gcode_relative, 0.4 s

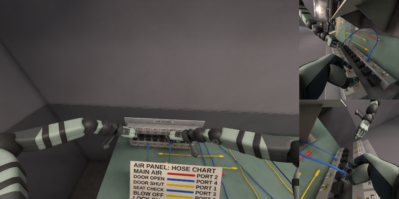R 514 -83 1020, 23 17 -96, 18 96 21, 9, tips 11 24 106, 19 45 105, 4 46 103, -8 36 47. L 507 159 1052, 50 0 -86, -1 100 0, 16, tips 12 -19 104, 13 -60 106, 5 -36 62, -9 -34 55. Base. Camera 143 10 1596, 81 9 -58, 11 -99 0

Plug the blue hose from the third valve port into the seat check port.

T1 G91 G1 X0.3 Y34.2 Z6.1 A0.1 B-1.2 C3.0 S0.0
T2 G91 G1 X0.2 Y0.5 Z-0.1 A0.0 B0.0 C0.0 S16.2
